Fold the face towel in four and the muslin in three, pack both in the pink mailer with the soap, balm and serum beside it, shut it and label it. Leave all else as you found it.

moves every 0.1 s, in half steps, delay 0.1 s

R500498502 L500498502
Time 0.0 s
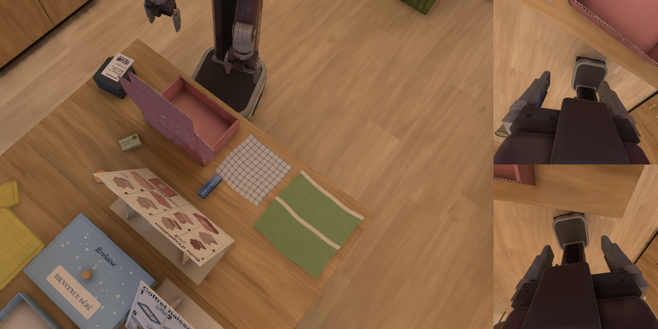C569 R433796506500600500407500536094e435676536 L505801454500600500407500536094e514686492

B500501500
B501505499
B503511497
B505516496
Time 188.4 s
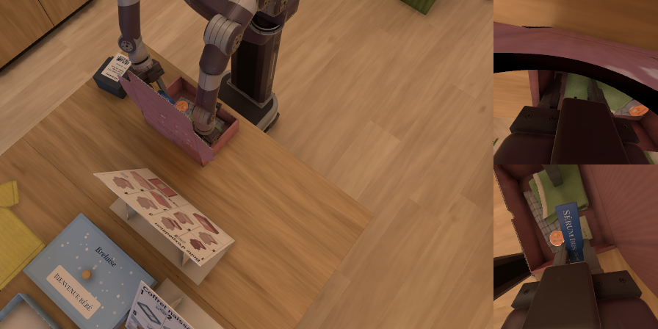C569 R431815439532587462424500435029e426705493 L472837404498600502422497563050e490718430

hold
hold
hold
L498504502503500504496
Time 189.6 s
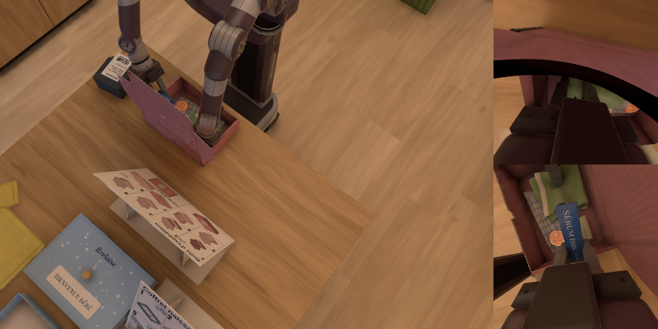C569 R431815439532587462424500435029e426705493 L470840405488599510423485562030e493721428

L495504509502500502493
L495502509
L495504509500500500493
L495504509
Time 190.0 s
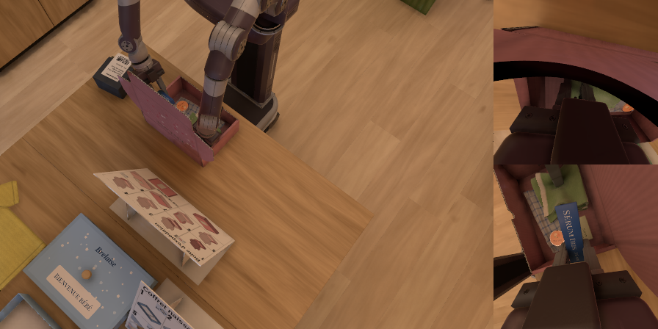C569 R431815439532587462424500435029e426705492 L469839406486598511424482562020e493722429

L499504508500500500492
L499504506
L499506506500500500493
L501506506500500500493
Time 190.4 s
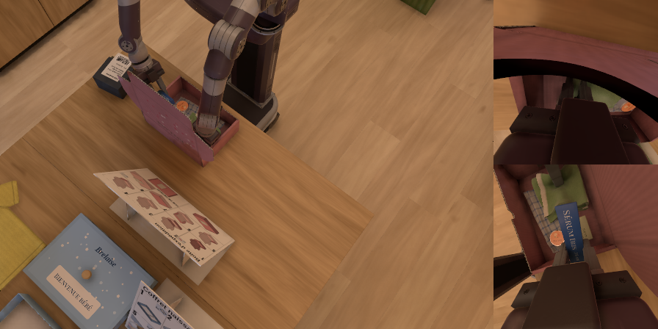C569 R431815439532587462424500435029e426705492 L468839406486598511424483562013e492721429

L501504506500500500494
hold
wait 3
R500498502498500498500 L499496506
R500496500 L497486509500500498500
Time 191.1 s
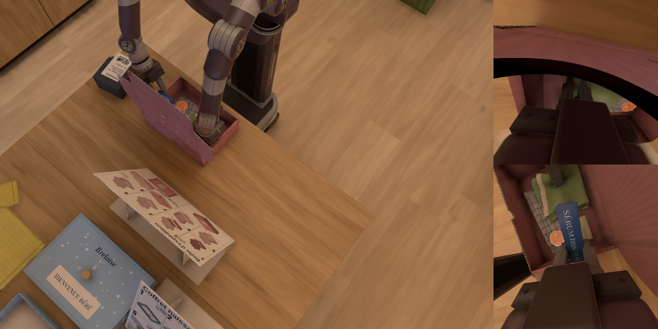C569 R431815439532587462424500435029e426705493 L468839406487599510424483562013e492721429

R500494500497500496500 L496472511
R500492500497500496500 L494460511500500498500
R500492500495500497500 L492450511497500496500
R500492500495500497500 L492446511497500496500
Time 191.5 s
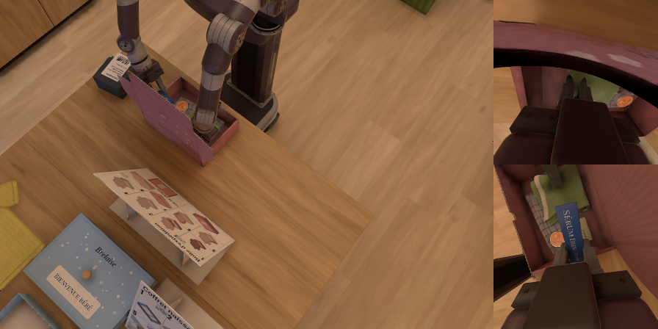C569 R431815438534585461424500435029e426705493 L467834408488599510423484562013e491716431

R500494500495500497500 L492446513497500494500
R500494498495500497500 L490446516497500492500
R500492498495500497500 L491446518495500493500
R500492500495500497500 L491444518495500493500
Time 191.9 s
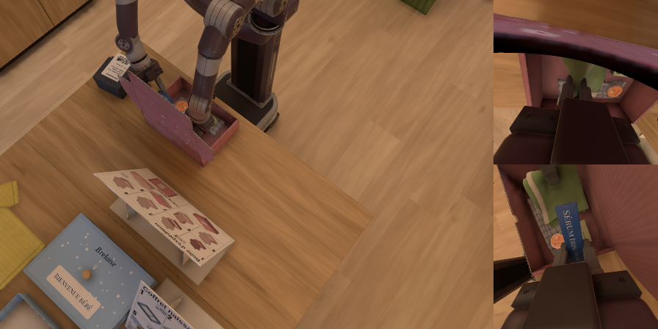C569 R431814438536583458424500435029e425706494 L465823410492599507423489563013e490706436

R500492500495500497500 L495444517497496492500
R502492500495500497500 L498444514497490492500
R502490500495500497500 L500440510495482495500
R502490500495500497500 L501438508495476495500
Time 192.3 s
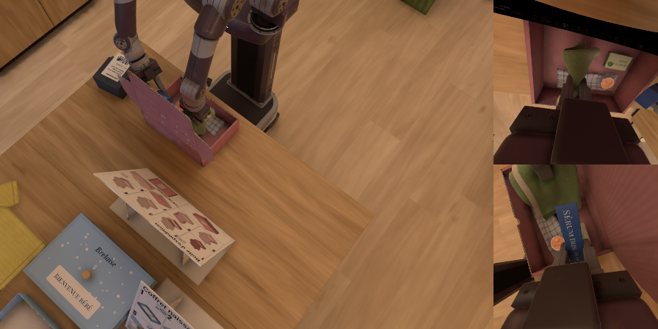C569 R431812437538581455424500435029e424706495 L464811413496600503420495560013e490696443

R500490498495500497500 L503450508497474494500
R500492498495500497500 L503464508499470494500
R500494498495500497500 L501478506499468496500
L503488506500466498500
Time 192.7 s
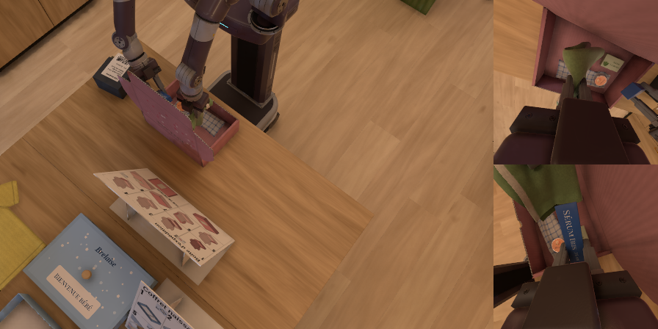C569 R431811437540579453424500435029e424706495 L464800415500600500410500544012e492689449

R500496500498500498500 L503490504500464500500
R502496502498500498500 L504490501500464500500
R502496502498500498500 L504492501500464500500
R502496500498500498500e493498493 L502494502500464500500e500502500
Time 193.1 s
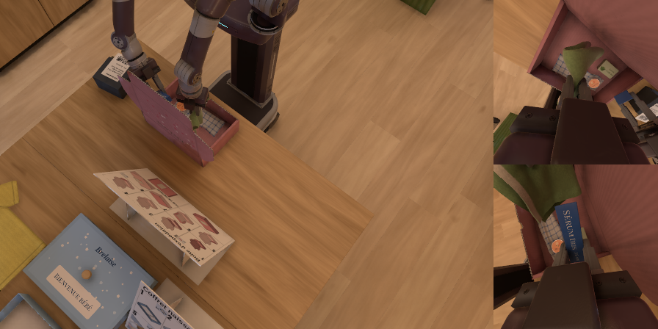C569 R431810436541577452424500435029e423706496 L465798415501600500402501520012e493687450

R500496500498500498500 L502496500500464500500
R500496500498500498500 L502496500500464502500
R500496500498500498500 L504496501500464502500
R502496500498500498500 L502496502498464500500
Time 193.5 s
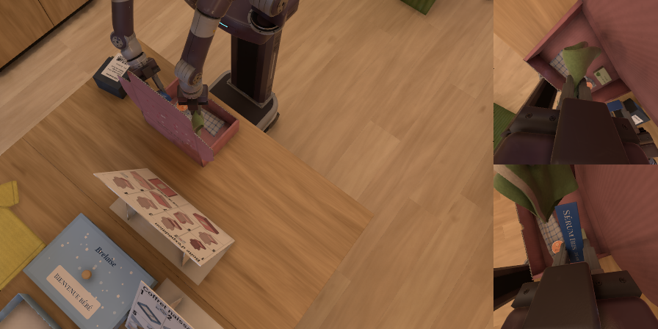C569 R431810436542576451424500435029e423706495 L465798415501600500400501498012e493687450

R502496502498500498500 L502498502498464500500
R500496502498500498500 L500498502500464500500
R500494500 L500498500500464500500
R500494500498500498500 L500498500500466500500
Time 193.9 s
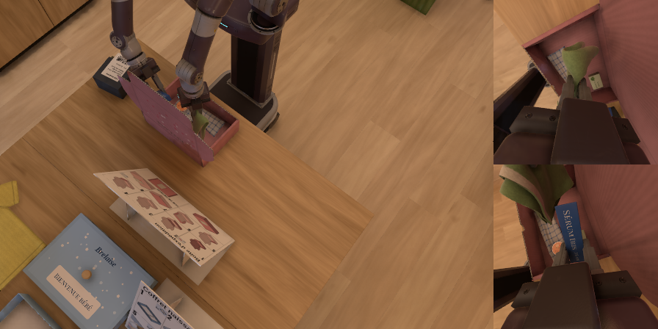C569 R431809435543575449424500435029e422706495 L465797415500600500405500468012e494687450

R502494500 L502500502500466500500
R502496500498500498500 L502500502500464500500
R500496500498500498500 L500498502500464500500
R500496500498500498500 L500498502500464500500
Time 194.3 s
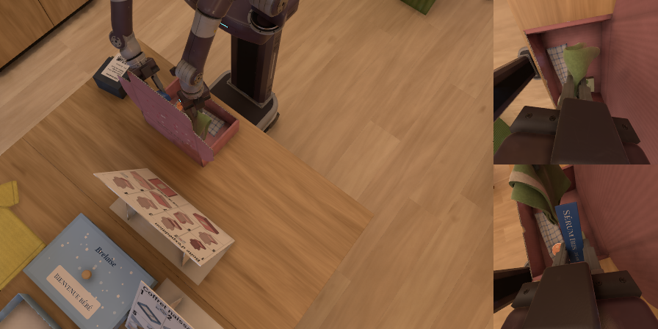C569 R431808435544574448424500435029e422706495 L465798415500600500416500446012e494687449

R500496500498500498500 L500498502500468500500
R500496502 L500498502500470500500
L500498500498476500500
R502496502500500498500 L500498500498484500500
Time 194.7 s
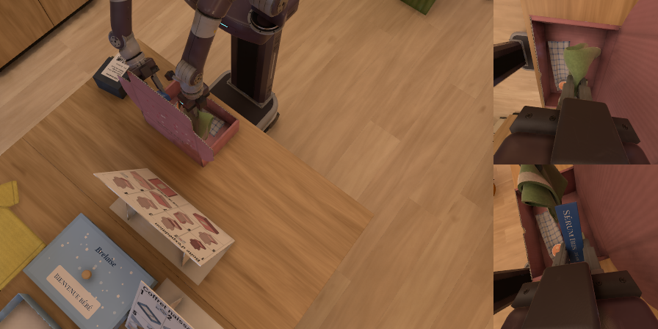C569 R431808435545572448424500435029e422706496 L465798414500600501431500427012e493687449

L500498502500490500500
hold
hold
L502498502
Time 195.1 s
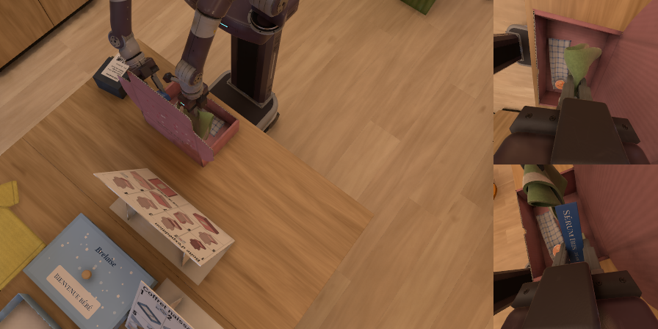C569 R431808435545572448424500435029e422706496 L465798414500600500437500422012e493687449

hold
hold
hold
R502498502
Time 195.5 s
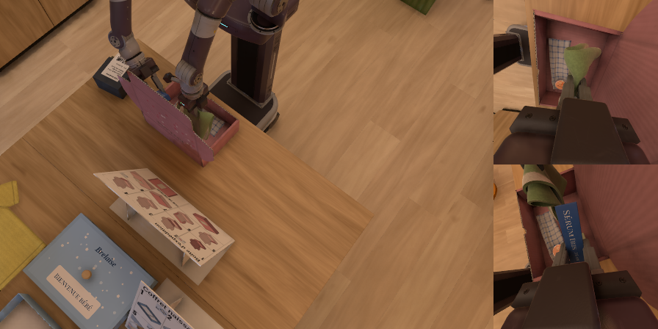C569 R431808435545572448424500435029e422706496 L465798414500600500437500422012e493687449

hold
hold
hold
hold
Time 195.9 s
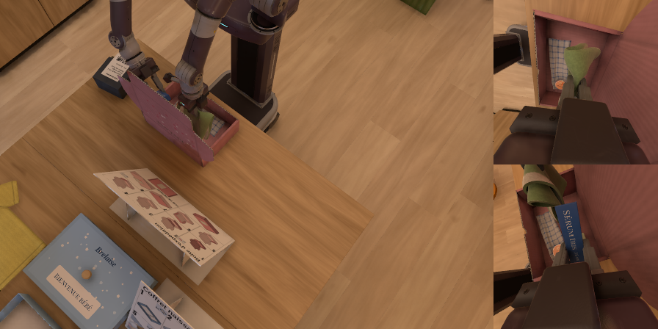C569 R431808435545572448424500435029e422706495 L465798414500600500437500422012e493687449

L496498499496500503500e503506506
L487498496493500505500
L481498493489498510500
L474498488486498512500
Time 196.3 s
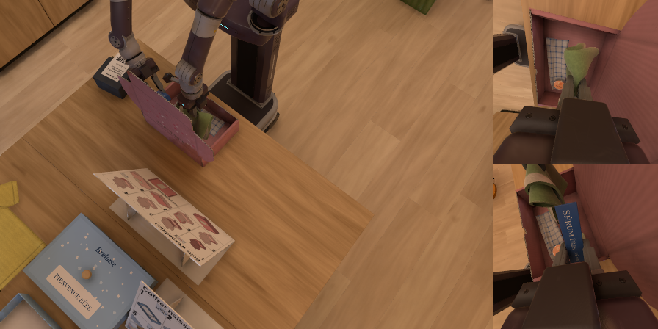C569 R431808434545572447424500435029e422706496 L464798414499600499437498423012e494688450

L472502486484498515500
L470502487482500517500
L472504486480500517500
L474504488480500517500
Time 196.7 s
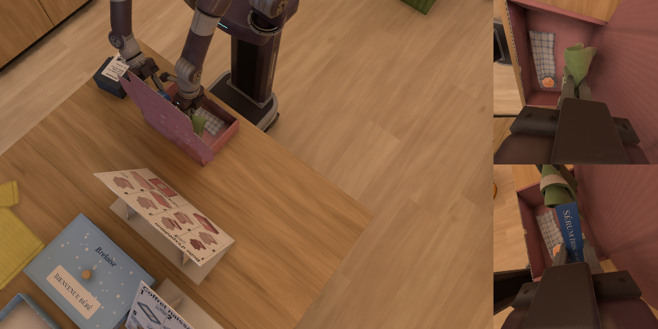C569 R431808434545572448424500435029e422706496 L458798411489599487438483423012e493688452

L478512487481500519500
L480518487481500519500
L484526490482500517500
L487534496484500515500
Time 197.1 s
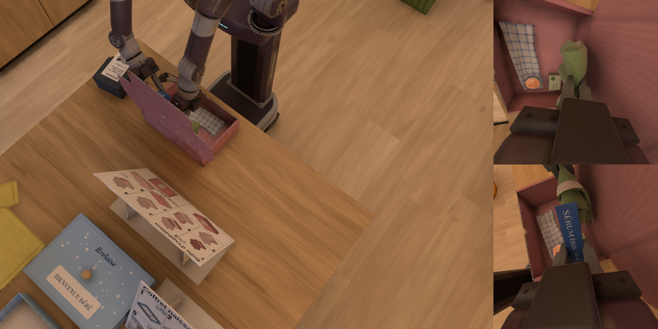C569 R431808435545572448424500435029e422706496 L453801407477594475441466427012e493690452

L494540501487500510500
L501540506493500507500
L514532514
L525522520496500503500
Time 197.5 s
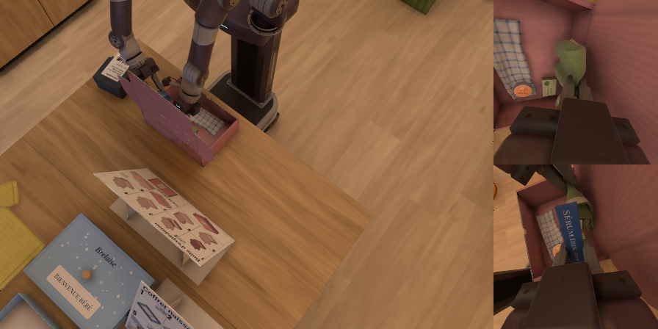C569 R431808435545572448424500435029e422706496 L451810407471590467444456430011e490696450

L530514524
L526512522
L521510517
L514506512
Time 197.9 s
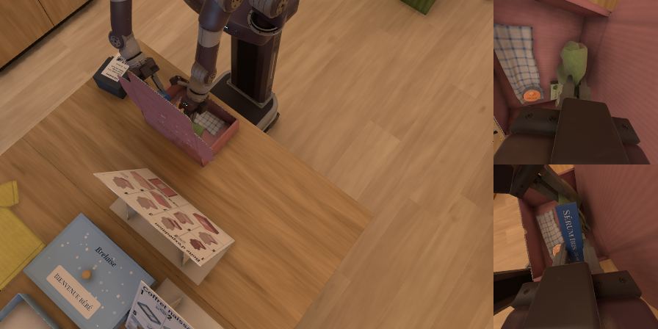C569 R431808435545572448424500435029e422706496 L456814411470589466444455430011e491698450

L509502507
L505500503498500500500
hold
hold
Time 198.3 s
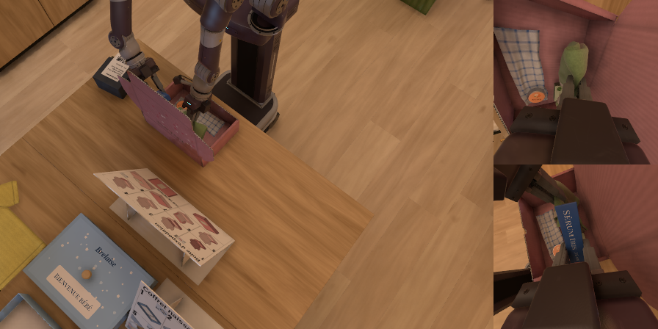C569 R431808435545572448424500435029e422706496 L458815413470589466444455430011e492698450

hold
hold
hold
L498496500
